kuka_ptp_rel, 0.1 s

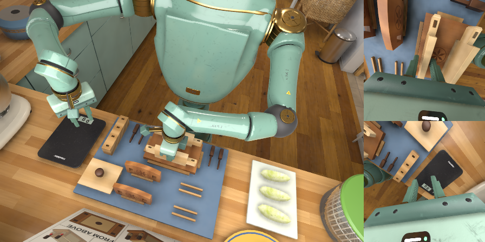R joints 83 56 -76 105 125 -118 34, 452 -290 188, 0 0 -100, 81 -59 0, 34. L joints 74 11 -84 90 108 -112 24, 426 0 90, 0 0 -100, -100 0 0, 30. Torso joints 429. Base. Camera 755 74 758, -58 -9 -81, -28 96 9

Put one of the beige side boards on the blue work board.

L: PTP_REL {A1 -0.22, A2 0.14, A3 -0.06, A4 0.10, A5 -0.29, A6 0.17, A7 -0.11}
